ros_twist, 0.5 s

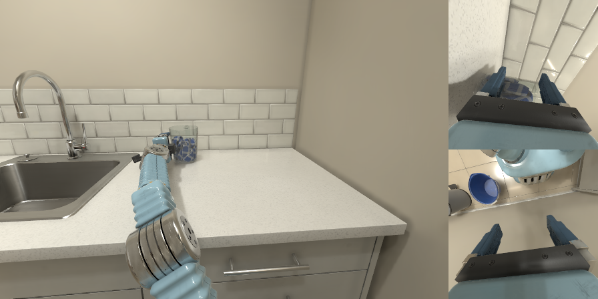R 312 -138 942, 0 0 -100, 0 100 0, 94. L -188 897 989, 0 100 -4, -8 4 100, 70. Camera -21 95 1201, 9 95 -29, 100 -9 0

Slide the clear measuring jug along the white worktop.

right_twist: {linear: {x: 0.000, y: 0.000, z: 0.000}, angular: {x: 0.00, y: 0.00, z: 0.00}}
right_gripper: {position: 0.094}
left_twist: {linear: {x: 0.037, y: 0.007, z: 0.001}, angular: {x: 0.00, y: 0.00, z: -0.08}}
left_gripper: {position: 0.070}
